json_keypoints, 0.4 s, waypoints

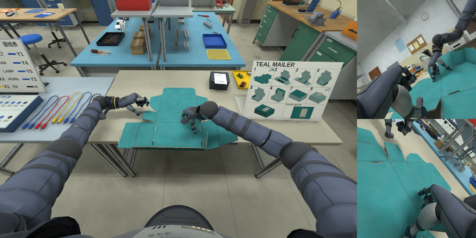R 572 -33 11, 1 1 -100, 86 52 1, 76, tips 16 -16 120, 15 106 124, 6 44 75, -10 40 66, -22 39 60. L 613 196 67, 5 -74 -67, -21 65 -73, 25, tips 19 -19 106, 16 -75 107, 6 -44 75, -10 -40 66, -21 -39 59. Base. Head 2 50. Camera 123 2 585, 64 3 -77, 4 -100 0
{"right": {"points": [570.2, -33.9, 131.3, 530.6, -58.0, 10.7, 612.8, -8.2, 12.0], "thumb": [16.3, -16.3, 120.4], "index": [15.5, 105.9, 123.6], "middle": [5.8, 43.7, 74.6], "ring": [-9.7, 40.4, 66.1], "little": [-21.5, 39.0, 59.7]}, "left": {"points": [606.7, 284.4, 147.8, 608.4, 210.5, 50.6, 617.9, 181.0, 83.9], "thumb": [18.9, -18.9, 106.2], "index": [16.3, -74.9, 107.4], "middle": [6.1, -43.8, 74.6], "ring": [-10.1, -40.1, 66.4], "little": [-21.4, -39.2, 59.3]}, "base": [0.0, 0.0, 0.000], "head": [0.042, 0.881]}

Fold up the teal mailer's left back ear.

{"right": {"points": [571.4, -32.7, 117.4, 527.6, -59.2, -1.6, 610.8, -8.8, -3.7], "thumb": [18.3, -16.8, 120.3], "index": [17.9, 106.2, 124.0], "middle": [6.0, 43.7, 74.8], "little": [-21.3, 39.0, 59.8]}, "left": {"points": [605.1, 256.0, 121.0, 611.6, 222.7, 3.5, 621.1, 182.3, 24.8], "thumb": [16.9, -17.9, 106.2], "index": [16.0, -74.8, 107.4], "middle": [6.1, -43.8, 74.5], "ring": [-10.2, -40.3, 66.7], "little": [-21.3, -38.5, 60.0]}, "base": [0.0, 0.0, 0.001]}
